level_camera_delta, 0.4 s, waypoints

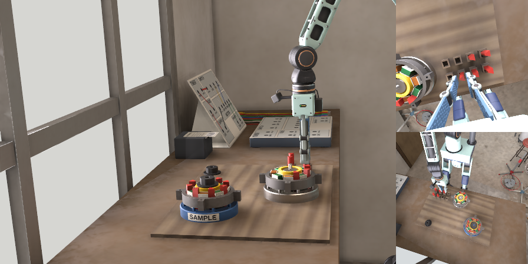R 285 419 1614, 0 100 0, 24 0 97, 25. Base. Camera 495, -1 20 98, 100 6 0

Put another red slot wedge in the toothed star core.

R500500499500499500476
